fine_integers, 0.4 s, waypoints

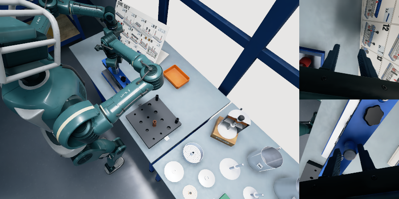R 367 53 1012, 0 1 -100, 79 61 0, 36. L 520 264 968, 0 0 -100, 99 -11 0, 40. Base. Camera 74 -529 1808, 33 34 -88, 73 -68 1
36722,5334,101197,-13887,-28115,-55,3587,52048,26416,96827,23437,20914,56,3972,0,0,0

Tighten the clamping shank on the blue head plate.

36794,5408,101197,-7286,-30487,-50,0,52052,26406,96846,23438,20915,58,3972,-2,15,4
